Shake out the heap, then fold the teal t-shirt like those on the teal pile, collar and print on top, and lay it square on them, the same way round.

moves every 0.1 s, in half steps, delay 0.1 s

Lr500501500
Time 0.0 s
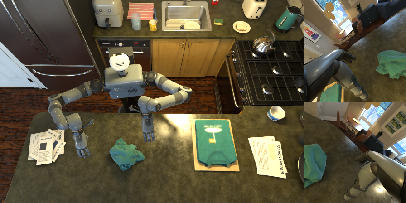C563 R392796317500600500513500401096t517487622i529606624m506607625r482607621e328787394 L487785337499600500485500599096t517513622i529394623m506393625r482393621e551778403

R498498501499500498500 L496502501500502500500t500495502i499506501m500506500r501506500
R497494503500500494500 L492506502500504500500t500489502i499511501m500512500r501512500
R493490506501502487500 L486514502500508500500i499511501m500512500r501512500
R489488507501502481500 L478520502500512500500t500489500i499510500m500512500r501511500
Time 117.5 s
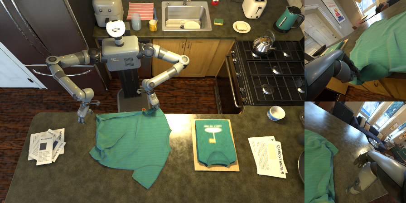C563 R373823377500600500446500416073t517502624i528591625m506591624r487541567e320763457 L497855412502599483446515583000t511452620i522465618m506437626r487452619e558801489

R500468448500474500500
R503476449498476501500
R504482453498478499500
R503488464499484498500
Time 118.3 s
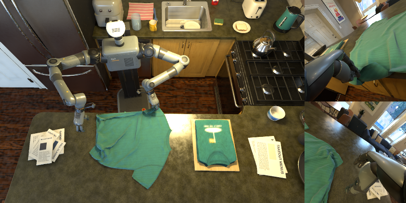C563 R373815361500600500471500404073t517502624i528591625m506591624r487541567e322764453 L497855412502599483446515583000t511452620i522465618m506437626r487452619e558801489

R500500500
hold
L499500504 B502500500
L499500511 B505500500
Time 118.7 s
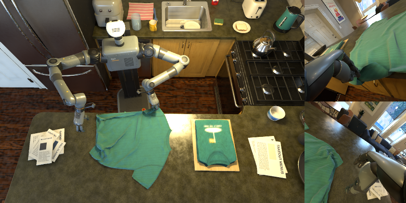C563 R373815361500600499471499404073t517502624i528591625m506591624r487541567e322764453 L497855412502599483446515583000t511452620i522465618m506437626r487452619e558801489

L498502517 B508500500
L499502519 B510500500
L498500523 B512500500
L497500526 B513500500
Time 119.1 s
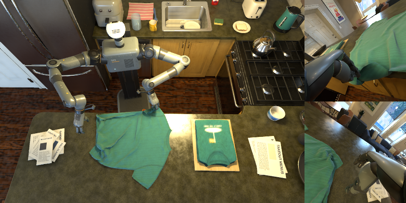C563 R374815357500600499471499404073t517502624i528591625m506591624r487541567e323764450 L497855413502599483446515583000t511452620i522465618m506437626r487452619e559800488

L496500524 B513500500
L498500521 B512500500
L497500519 B510500500
L497500513 B507500500
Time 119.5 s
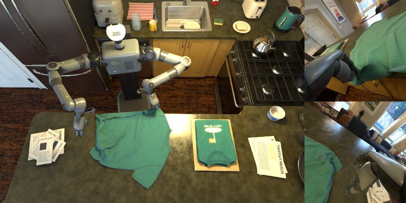C563 R374815352500600500471500404073t517502624i528591625m506591624r487541567e323764444 L497855412502599483446515583000t511452620i522465618m506437626r487452619e561798485

hold
hold
L501498504
hold
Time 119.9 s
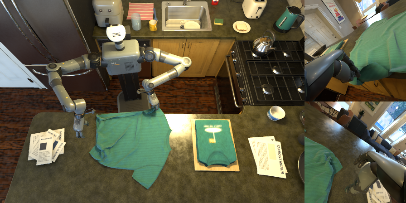C563 R375815350500600500471500404073t517502624i528591625m506591624r487541567e324764443 L497855412502599483446515583000t511452620i522465618m506437626r487452619e561798483

hold
hold
hold
R501506489500498500500t500502500i500497500m500498500
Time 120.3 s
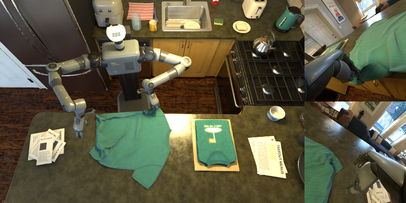C563 R375815350500600500471500404073t517502624i528591625m506591624r487541567e324764443 L497855412502599483446515583000t511452620i522465618m506437626r487452619e561798484

R502514477500494500500t500509500i500496500m500495500r500500499
R504524462500490500500t500501500i500499500m500498500
R503534451500486500500t500508500i500495500m500495500
R506544445500484500500t500497500i500501500m500501501
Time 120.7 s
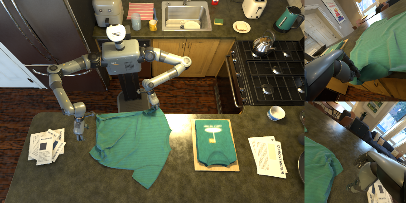C563 R375819344500600500476500403065t517507624i527588625m506588624r487541566e325765440 L497855413502599483446515583000t511452620i522465618m506437626r487452619e561798484

R507550442499482498500i500501500r500500501
R506556445499482498500m500502500
R505558449498482501500
R505560457498482501500
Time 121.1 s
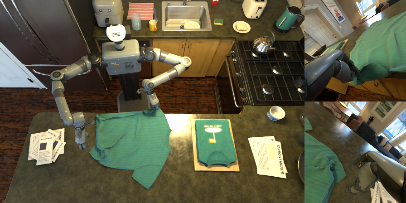C563 R376830332500600501489501401067t517505624i527589625m506588625r487541567e330771432 L497855413502599483446515583000t511452620i522465618m506437626r487452619e561798484

R505562464498482499500
R504566470499486498500
R504568476500492500500
R504566482498494501500
